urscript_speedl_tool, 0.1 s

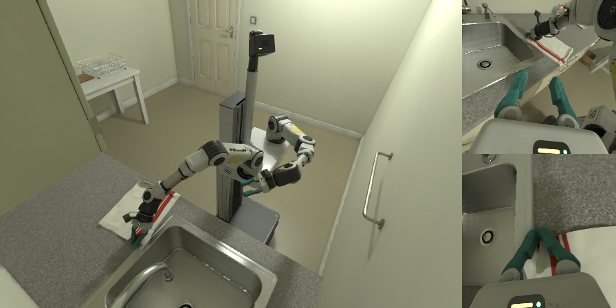R -360 904 488, -31 64 -70, -91 0 41, 0. L 82 724 627, -93 35 -13, -16 -4 99, 36. Camera 1837, 2 65 76, 100 -3 0

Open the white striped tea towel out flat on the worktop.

speedl(in_tool([-0.006, -0.004, -0.014, 0.00, 0.00, 0.00]), a=5) # right
rq_move(255) # right
speedl(in_tool([0.000, 0.000, 0.000, 0.00, 0.00, 0.00]), a=5) # left
rq_move(128) # left
